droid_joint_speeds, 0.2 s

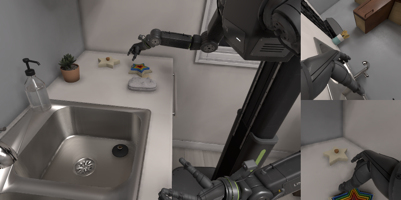R joints -6 33 8 99 8 -53 84, 502 -449 996, 52 23 -82, 41 -91 0, 48, tips 13 -2 104, 13 81 106, 5 36 62, -9 34 55, -18 33 50. L joints -42 24 19 101 20 34 106, 346 409 1073, 84 -51 17, -52 -86 -3, 81, tips 13 10 103, 18 -89 104, 3 -89 105, -11 -90 102, -24 -88 86. Torso joints 930. Base. Camera 427 674 1472, -4 -82 -58, -100 2 5

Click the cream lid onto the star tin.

[0.84, -0.13, -0.19, -0.89, -0.20, 0.08, -0.02, 0.40, 0.000, 0.000, 0.000, 0.000, 0.000, 0.000, 0.000, 0.000, 0.000, 0.000, 0.000, 0.000, 0.000, 0.000, 0.000, 0.00, 0.00, 0.00, 0.00, 0.00, 0.00, 0.00, 0.00, 0.000, 0.000, 0.000, 0.000, 0.000, 0.000, 0.000, 0.000, 0.000, 0.000, 0.000, 0.000, 0.000, 0.000, 0.000, 0.000, 0.000, 0.000, 0.00]
